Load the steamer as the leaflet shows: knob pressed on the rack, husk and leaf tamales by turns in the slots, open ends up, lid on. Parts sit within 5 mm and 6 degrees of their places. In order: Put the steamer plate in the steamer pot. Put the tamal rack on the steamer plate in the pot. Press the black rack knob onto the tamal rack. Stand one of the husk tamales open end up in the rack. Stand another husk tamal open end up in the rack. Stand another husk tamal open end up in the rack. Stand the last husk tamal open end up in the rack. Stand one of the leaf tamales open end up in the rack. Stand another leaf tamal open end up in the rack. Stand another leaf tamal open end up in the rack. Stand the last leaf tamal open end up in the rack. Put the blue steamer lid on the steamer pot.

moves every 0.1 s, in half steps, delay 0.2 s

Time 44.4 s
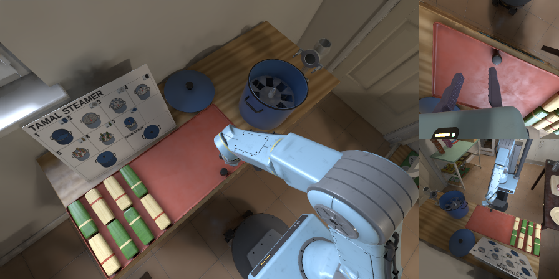C568 R534682296520598495474500403048e553567257

R487556486
R491536493
R496516499
hold
hold
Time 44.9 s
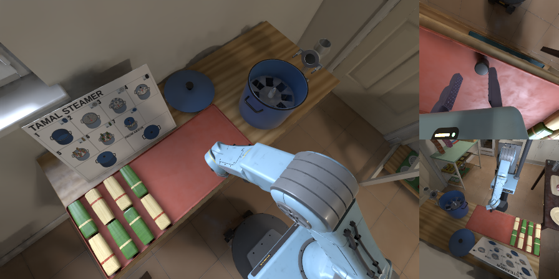C568 R529698290521598494474499403051e543578261

hold
R500504500500504500500
R498510499500508500496
R496520501500516500500
R494528500502520501493
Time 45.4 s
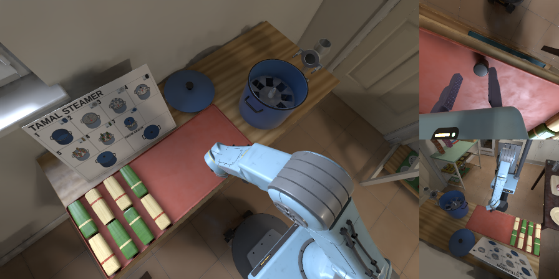C568 R529699290520598493472499404051e543578261

R495532503502516501500
R497530503500510500500
R499522504500506500500
R499514502
R499506502
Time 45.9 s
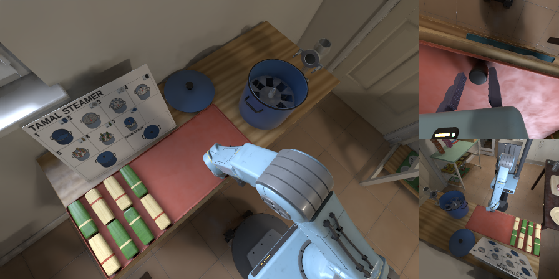C568 R528706291519598491460500408043e540584264

hold
hold
hold
R500500500500500500460
R500500500500500500460
R500500500500500500460
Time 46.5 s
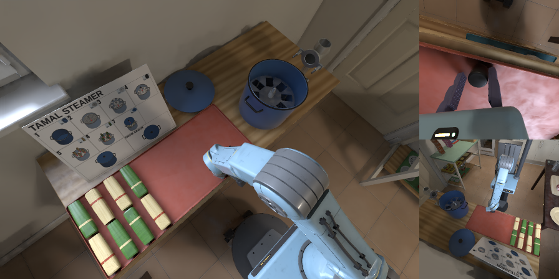C568 R528707291519598492460500409043e539585264

R500500500500500500465
hold
hold
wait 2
R500488500
R500472500
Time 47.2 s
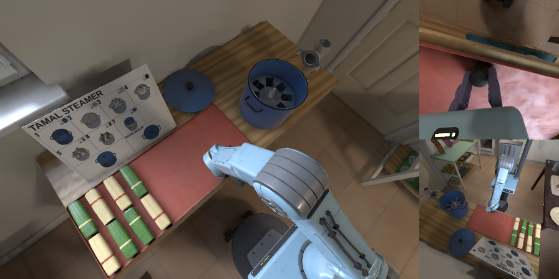C568 R528707291519598492460500409028e539585264

R501450504
R503434511
R511424522
R518424532
R523430542
